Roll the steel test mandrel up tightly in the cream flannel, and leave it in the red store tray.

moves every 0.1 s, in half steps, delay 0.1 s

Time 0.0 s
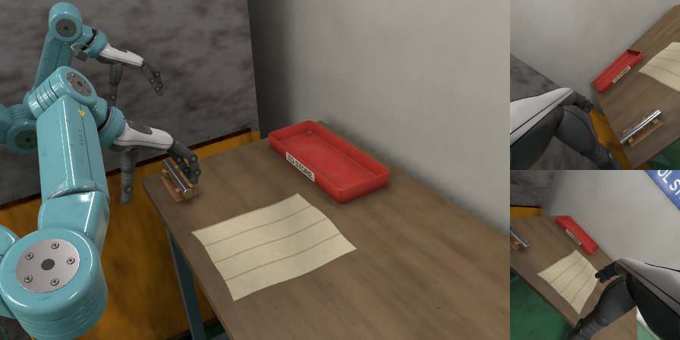C531 R451603417500600500587500550096t515488623i521606624m504606625e445579337 L420599512500600500413500450096t515512623i521394624m504394625e355608496

hold
B502497500
B506488498
B511476496
B517465495
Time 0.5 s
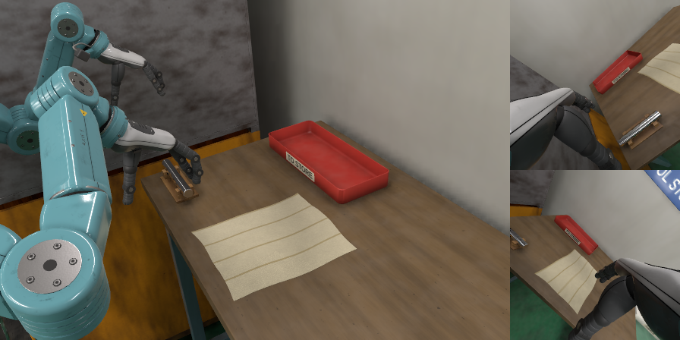C531 R454603415500600500587500549096t515488623i521606624m504606625e447579336 L423599510500600500413500450096t515512623i521394624m504394625e357608494

B522456494
B525449493
B526445492
B527443492
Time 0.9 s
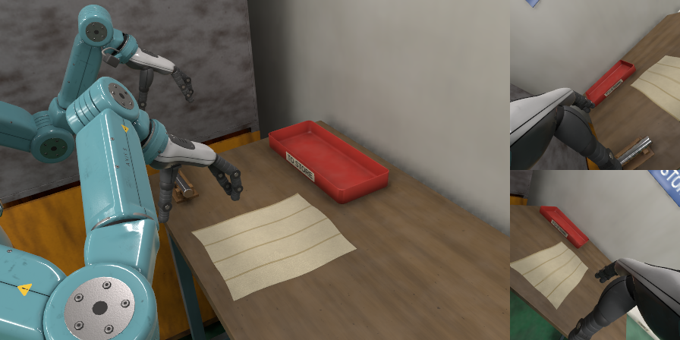C531 R473603400500600500588500548096t515488623i521606624m504606625e462579323 L444599496500600500412500452096t515512623i521394624m504394625e376608483

B526445492
B524449493
B521456494
B517465495
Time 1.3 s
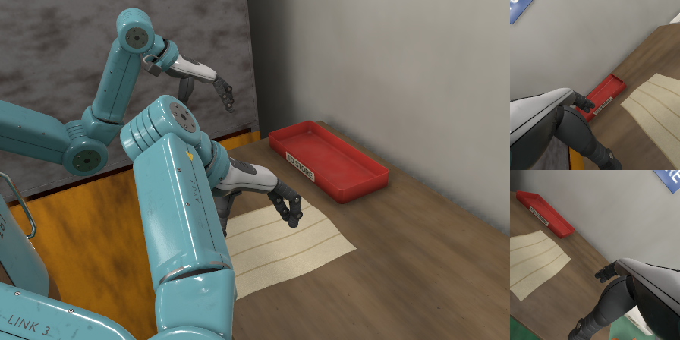C531 R495603382500600500589500546096t515488623i521606624m504606625e482579304 L467599478500600500411500454096t515512623i521394624m504394625e399608466

B512476496
B507487498
hold
hold
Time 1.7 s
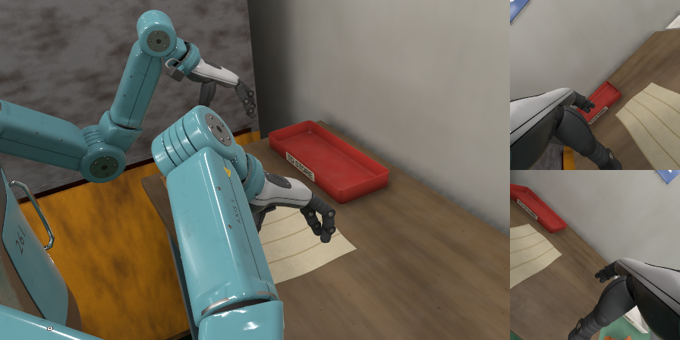C531 R503603375500600501589500545096t515488623i521606624m504606625e492579295 L477599471500600501411500455096t515512623i521394624m504394625e411608458

hold
hold
hold
hold
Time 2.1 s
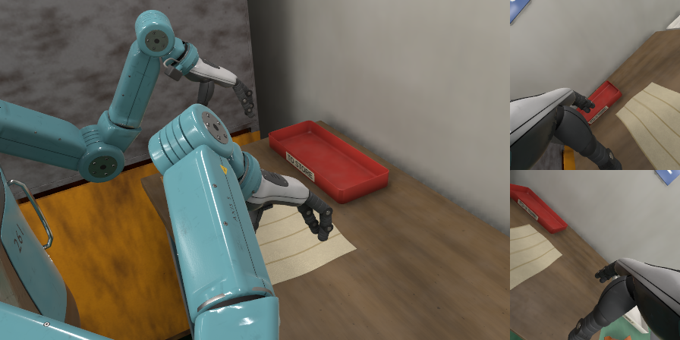C531 R502603375500600500589500545096t515488623i521606624m504606625e491579296 L476599472500600500411500455096t515512623i521394624m504394625e411608459

hold
hold
R500508500e499516504 L500508500e500508500
R500522500e500540508 L502522501e501522502
R502536501e501560511 L502536501e503538505
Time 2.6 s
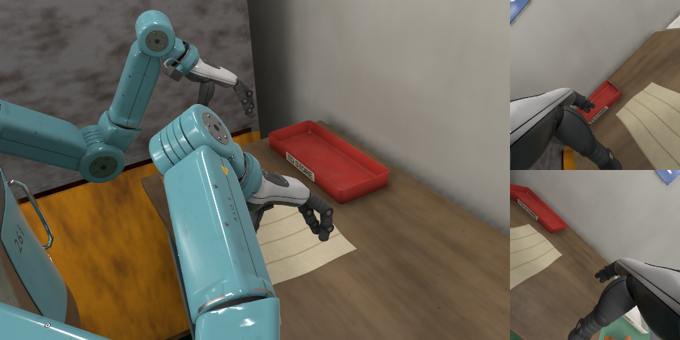C531 R503603375500600500589500545096t515488623i521606624m504606625e491580296 L476600471500600500411500455096t515512623i521394624m504394625e411608459

R502548501e501568511 L502548501e502546507
R502556501e500572508 L500556500e493550517
R500554500e500570508 L500554500e491546524
R500550500e502564509 L499550502e492542527
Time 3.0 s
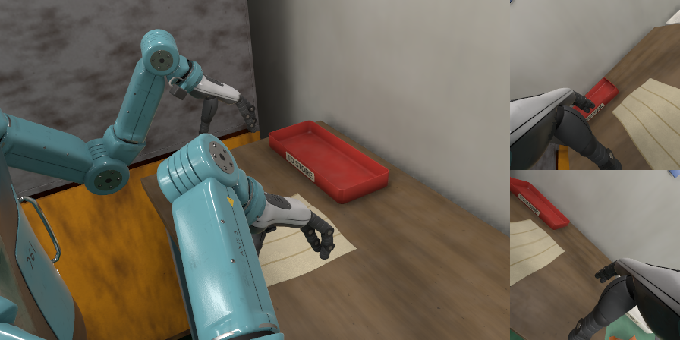C531 R503613375500600501589500545096t515488623i521606624m504606625e491594298 L477610471500600500411500455096t515512623i521394624m504394625e410617460

R500546500e503558509 L499544502e494538525
R500544500499500502500e505556510 L500542500e497538524
R500544500e505558510 L500544500e497538524
R500544500e505560510 L500546500e497538524
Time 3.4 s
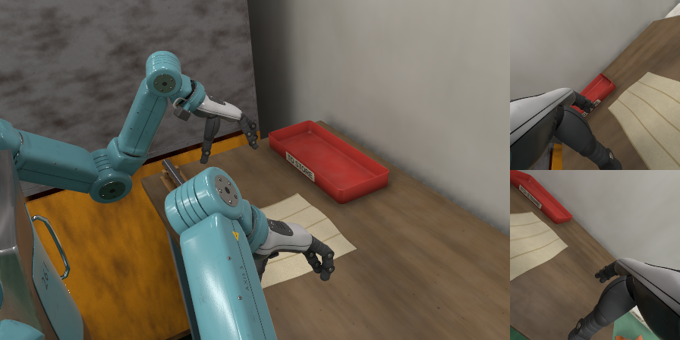C531 R503623375499600500589500545096t515488623i521606624m504606625e492607299 L476619472500600501411500455096t515512623i521394624m504394625e409626466

R500542500e505558512 L500542500e499536525
R500542500e505558512 L500540500e499536525
R500540500e506558514 L500540500e499534525
R498532499e507556517 L500532500e506532523
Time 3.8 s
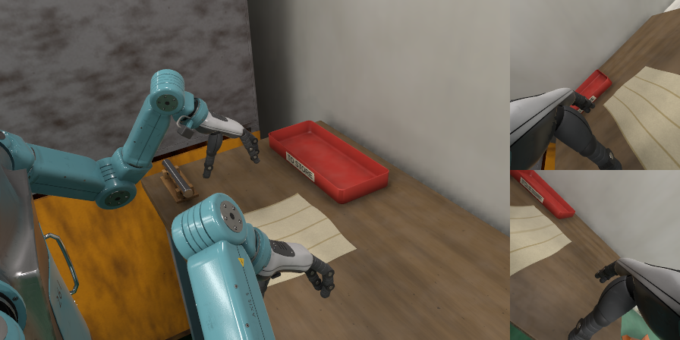C531 R503632375499600500589501545096t515488623i521606624m504606625e493620301 L477629472500600500411500455096t515512623i521394624m504394625e408634471

R498518499501500498500e507544519 L498518499e509522517
Re502524513
L498498499
hold
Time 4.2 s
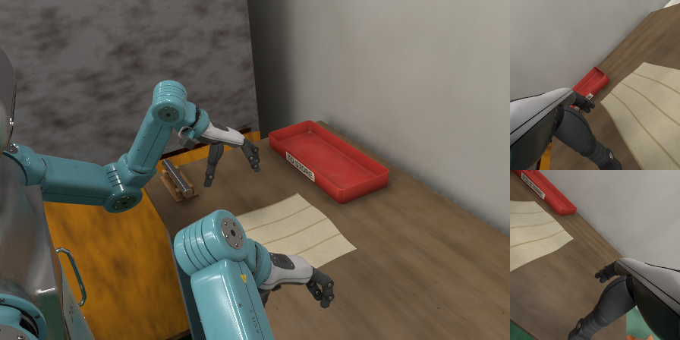C531 R503637375500600501589500545096t515488623i521606624m504606625e494629305 L476633472500600500411500455096t515512623i521394624m504394625e409639475

hold
hold
R492504512500488500500t500501500i500499500m500498500e504492499 L486502525500516500500t500499500i500501500m500502500e465490531
R484508524500478500500t500507501i500493501m500493500e509482497 L471502548500530500500t500493501i500507501m500507500e430478560
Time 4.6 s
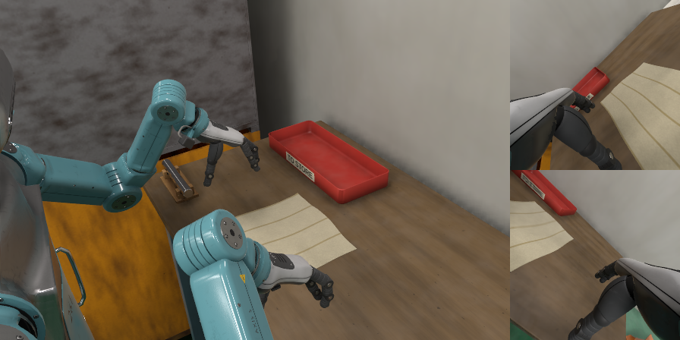C531 R503637375500600501589500545096t515488623i521606624m504606625e494629304 L476633472500600500411500455096t515512623i521394624m504394625e409639475

R482508532500472500500t500511501i500488501m500488500e512476495 L460504563500536500500t500489501i500512501m500512500e410468569
R484508533500472500500t500515501i500486501m500488500e510476495 L459504561500538500500t500485501i500514501m500512500e409466560
R485508529500472500500t500513500i500488500m500488500e506486502 L460504557498538499500t500487500i500512500m500512500e419472540
R484508531500472500500t500512500i500489500m500488500 L462504557498536499500t500492500i500505500m500507500
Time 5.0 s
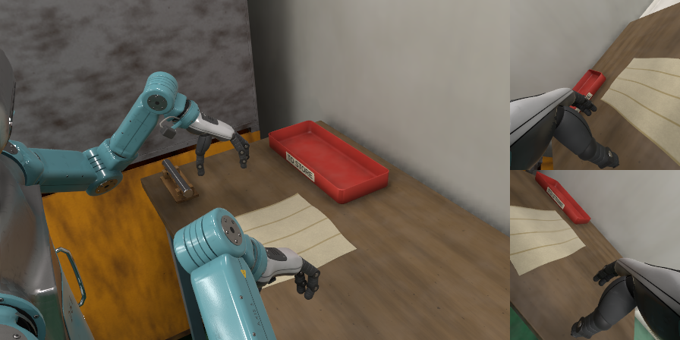C531 R499638381500600500580500560079t515500624i521593626m504595625e496625304 L469633483500600501402500478079t515500624i521407626m504405625e393633487

R484508533500472500500t500513500i500490500m500488500 L463510560500534500500t500491500i500505500m500504500
R484508531500472500500t500512500i500489500m500488500 L467516561500532500500t500497500i500501500m500502500
R484506531500472500500t500503500i500498500m500499500 L468526557500530500500t500497500i500502500
R485506529502474501500t501513498i500491499m500496499 L470532551500526500500t501485498i500510499m500506499
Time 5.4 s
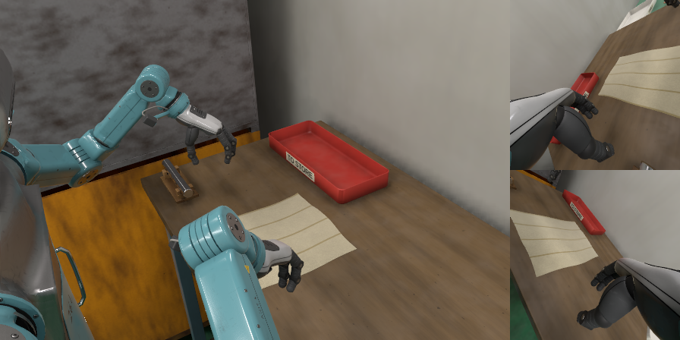C531 R496640387500600500566500575049t515515625i521579626m504580625e496625306 L461635495500600500400500503061t515490624i521414626m504413625e381630491

R490504518502484501500t500501500i500496500m500496500 L480524532t499500500i500501500m500502500
Rt500501500i500497500 L492510512502504501500t500504500i500499500m500502500
Rt500504500i500496500m500498500 L500502500
Rt500499500i500501500m500499500 Lt500503500
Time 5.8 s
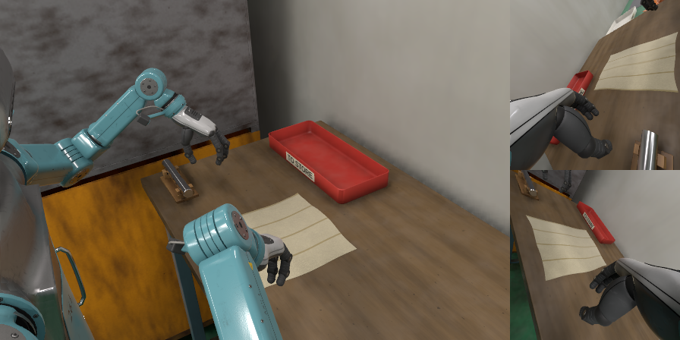C531 R494641391500600500556500583039t515520624i521573625m504575625e496625308 L457640502501600500401501515055t515486624i521417626m504416625e376630491

Rt500499500i500501500
L491500502500494500500
L475502507500480500500
L464504510498470499500
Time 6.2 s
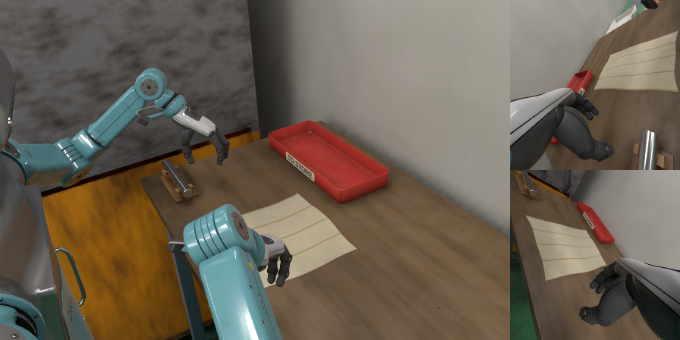C531 R494641391500600500556500583038t515520624i521573625m504574625e496625308 L457640502500600501401500514058t515489624i521416625m504416625e375630491

R500500500 L459504511498466499500
L460504509499466502500
L460504509499466502500
L460504509500466500500
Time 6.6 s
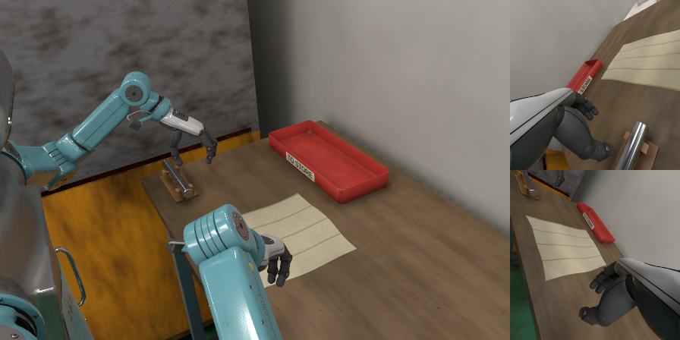C531 R494641391500600500556500583039t515520624i521573625m504574625e496625308 L448641504500600500400500490058t515489624i521416625m504416625e366631490

L459504513500466500500e467514486
L457504512499466502500
L457506510499466502500
L467504507500474500500
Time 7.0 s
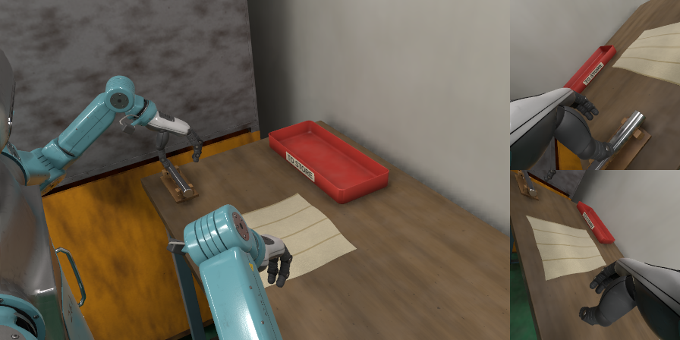C531 R494641391500600500556500583039t515520624i521573625m504574625e496626308 L440641506500600500406500466058t515489624i521416625m504416625e358633487

L482502503500488500500
hold
hold
hold
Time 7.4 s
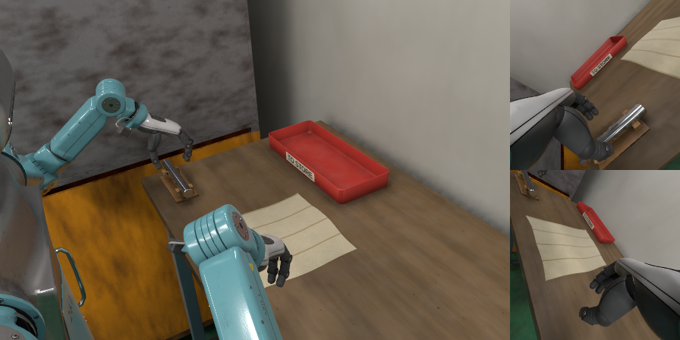C531 R494641391500600500556500583039t515520624i521573625m504574625e496626308 L435642507500600500411500455058t515489624i521416625m504416625e355635485

L501522502
L501540502501498502500
L501544502
L501538502
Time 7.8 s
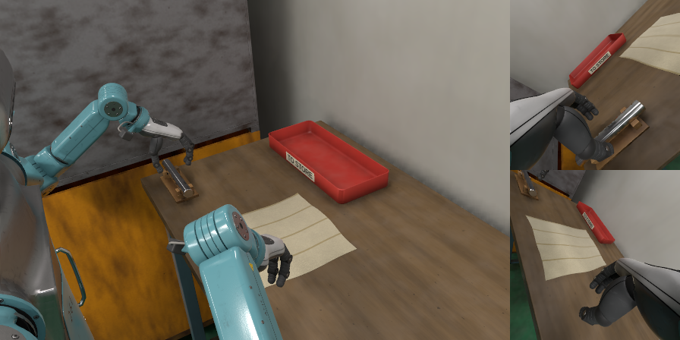C531 R494641391500600500556500583039t515520624i521573625m504574625e496626308 L435646507499600500411500455058t515489624i521416625m504416625e354636484

L499534502
L500530500
L500518500
hold
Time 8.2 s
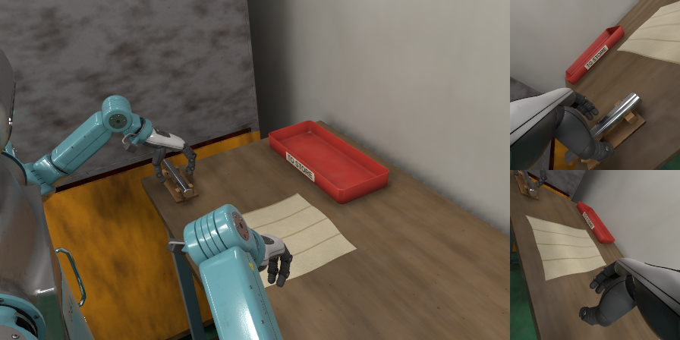C531 R494641391500600500556500583039t515520624i521573625m504574625e496626308 L435653508499600500411499454058t515489624i521416625m504416625e353639481

hold
hold
Lt500495500i500505500m500505500
hold
Lt500495500i500505500m500505500
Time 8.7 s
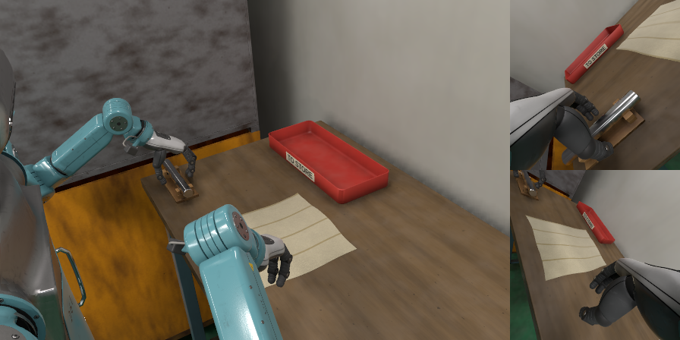C531 R494641391500600500556500583039t515520624i521573625m504574625e496626308 L435654508499600500411499455053t515487624i521419625m504419625e353640480

Lt500496500i500505500m500505500
Lt500496500i500505500m500505500
Lt500496500i500505500m500505500
Lt500496500i500505500m500505500
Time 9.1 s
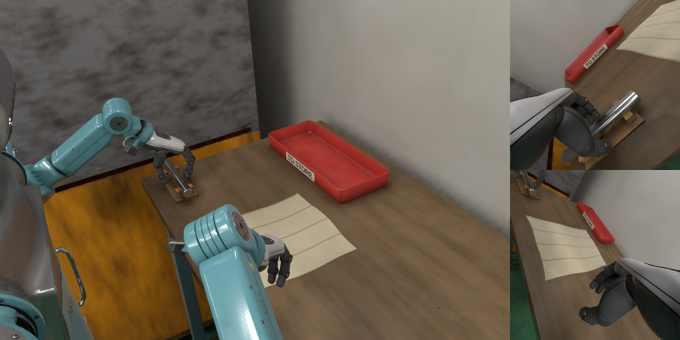C531 R494641391500600500556500583039t515520624i521573625m504574625e496626308 L435654508499600500411499455042t515482624i521425625m504425625e353640481

Lt500496500i500505500m500505500
Lt500496500i500505500m500505500
Lt500496500i500505500m500505500
Lt500496500i500505500m500505500
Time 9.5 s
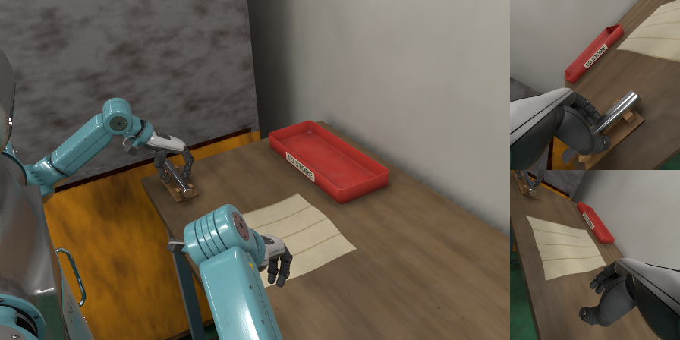C531 R494641391500600500556500583039t515520624i521573625m504574625e496626308 L435654508499600500411499455031t516477624i521432626m504432625e353640481

Lt499496500i500506500m500505500
Lt499496500i500506500m500505500
Lt500495500i500501500m500499500
Lt500496499i500504499m500502499
